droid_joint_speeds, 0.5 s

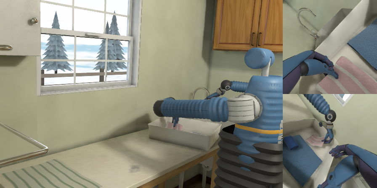R joints 79 89 -74 133 74 -62 33, 522 -426 250, 0 0 -100, 97 26 0, 116, tips 15 -27 139, 23 111 142, 6 111 142, -11 112 138. L joints 80 2 -90 66 89 -49 -13, 778 -294 82, 1 1 -100, -26 96 0, 6, tips 17 -33 144, 23 -54 142, 6 -52 142, -11 -49 137. Torso joints 451. Camera -521 1585 703, 66 -73 -16, -73 -68 5

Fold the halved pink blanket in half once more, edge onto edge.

[0.00, 0.00, 0.00, 0.00, 0.01, 0.00, 0.00, 0.00, 0.000, 0.000, 0.000, 0.000, 0.000, 0.000, 0.000, 0.000, 0.000, 0.000, 0.000, 0.000, 0.17, 0.13, 0.05, 0.21, 0.07, -0.12, 0.10, 1.00, 0.000, 0.000, 0.000, 0.000, 0.000, 0.000, 0.000, 0.000, 0.000, 0.000, 0.000, 0.000, -0.003]
